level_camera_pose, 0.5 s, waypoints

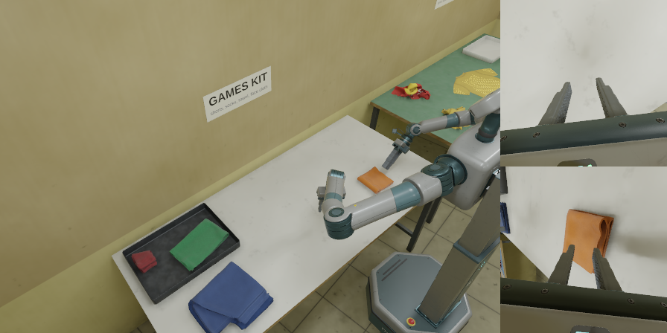R 696 1544 1542, -58 70 -41, 57 71 41, 36. L 296 1491 1202, -8 99 11, 100 8 5, 50. Base. Camera 1625, -4 70 72, 100 6 0
R674886635442570459557571541036 L574873550492599511600508505050 B500500500

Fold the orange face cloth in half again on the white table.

R676883637442570459557571541036
